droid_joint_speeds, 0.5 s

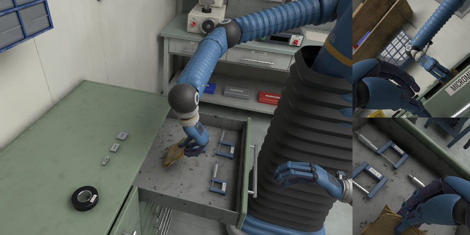R joints 73 -18 -92 68 -92 95 91, 532 381 88, 38 -15 -91, -92 1 -39, 5, tips 15 26 144, 24 45 143, 6 46 142, -11 44 138. L joints -24 95 -71 139 -96 -98 135, 217 448 100, 84 0 -54, -54 -1 -84, 39, tips 15 -14 144, 22 -69 142, 6 -69 142, -10 -69 137. Torso joints 454. Camera 429 1007 702, 18 -77 -61, -96 -26 5

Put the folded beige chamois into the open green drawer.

[-0.10, 0.00, -0.10, 0.09, -0.06, -0.09, 0.10, 1.00, 0.000, 0.000, 0.000, 0.000, 0.000, 0.000, 0.000, 0.000, 0.000, 0.000, 0.000, 0.000, 0.00, 0.00, 0.00, 0.00, 0.00, 0.00, 0.00, 0.66, 0.000, 0.000, 0.000, 0.000, 0.000, 0.000, 0.000, 0.000, 0.000, 0.000, 0.000, 0.000, 0.000]
